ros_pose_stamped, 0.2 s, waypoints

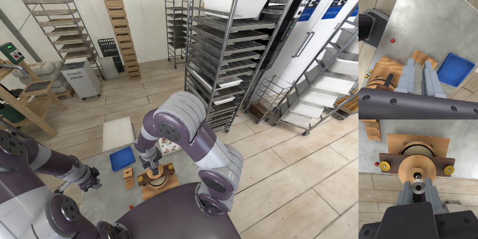R 302 -4 309, 0 0 -100, 24 -97 0, 27. L 334 281 281, 0 0 -100, 94 34 0, 18. Base. Camera 15 -30 937, 63 -27 -73, -39 -92 0
right_pose: {position: {x: 0.3018, y: -0.0044, z: 0.3086}, orientation: {x: 0.993, y: 0.120, z: -0.002, w: 0.000}}
right_gripper: {position: 0.0266}
left_pose: {position: {x: 0.3335, y: 0.2810, z: 0.2812}, orientation: {x: 0.574, y: 0.819, z: -0.001, w: 0.000}}
left_gripper: {position: 0.0182}
base: {forward: 0.0000, left: 0.0000, turn_left: 0.000}

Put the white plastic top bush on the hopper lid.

right_pose: {position: {x: 0.3012, y: -0.0050, z: 0.3029}, orientation: {x: 0.992, y: 0.125, z: -0.001, w: -0.003}}
right_gripper: {position: 0.0000}
left_pose: {position: {x: 0.3331, y: 0.2802, z: 0.2815}, orientation: {x: 0.579, y: 0.815, z: -0.003, w: -0.001}}
base: {forward: 0.0001, left: -0.0002, turn_left: 0.001}
